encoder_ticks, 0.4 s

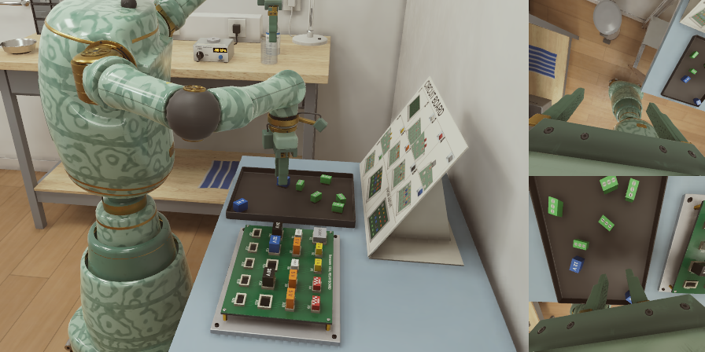R joints 101 48 -99 111 -122 100 21, 459 -213 83, -1 -1 -100, 19 -98 1, 32. L joints 135 46 -98 107 162 -124 105, 427 211 318, 0 0 -100, 0 -100 0, 110. Torso joints 297. Base. Camera 461 -1265 654, -3 88 -48, 100 4 0
3200,2590,918,3311,663,3186,2292,32,3582,2570,931,3261,3897,633,3243,110,297,0,0,2048

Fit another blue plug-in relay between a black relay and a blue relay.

3128,2453,975,3262,606,3217,2701,32,3581,2570,931,3261,3896,633,3243,110,297,0,0,2048
